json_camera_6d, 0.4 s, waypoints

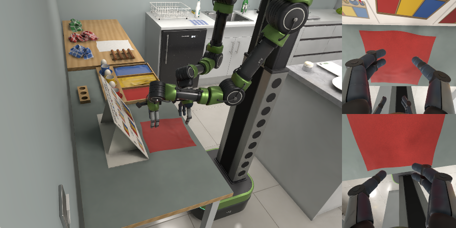R 74 18 1306, -7 80 60, -29 -59 75, 55, tips 0 -36 146, 12 36 147, -12 35 147. L -96 36 1259, -7 80 60, -28 -59 76, 56, tips 0 37 145, 12 -36 147, -12 -36 146. Base. Camera 1685, 8 -80 -60
{"right": {"position": [0.074, 0.018, 1.306], "rotation": [-0.954, 0.119, -0.274, -0.290, -0.591, 0.753], "gripper": 0.055, "thumb": [0.000, -0.036, 0.146], "index": [0.012, 0.036, 0.147], "middle": [-0.012, 0.035, 0.147]}, "left": {"position": [-0.096, 0.036, 1.259], "rotation": [-0.958, 0.112, -0.264, -0.277, -0.590, 0.758], "gripper": 0.056, "thumb": [0.000, 0.037, 0.145], "index": [0.012, -0.036, 0.147], "middle": [-0.012, -0.036, 0.146]}, "base": [0.000, 0.000, 0.000]}

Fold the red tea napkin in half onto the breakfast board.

{"right": {"position": [0.062, 0.053, 1.329], "rotation": [-0.954, 0.119, -0.274, -0.290, -0.591, 0.753], "gripper": 0.055, "thumb": [0.000, -0.036, 0.146], "index": [0.012, 0.036, 0.147], "middle": [-0.012, 0.036, 0.147]}, "left": {"position": [-0.106, 0.072, 1.283], "rotation": [-0.958, 0.111, -0.264, -0.277, -0.591, 0.757], "gripper": 0.056, "thumb": [0.000, 0.037, 0.145], "index": [0.012, -0.037, 0.147], "middle": [-0.012, -0.037, 0.147]}, "base": [0.000, 0.000, 0.000]}
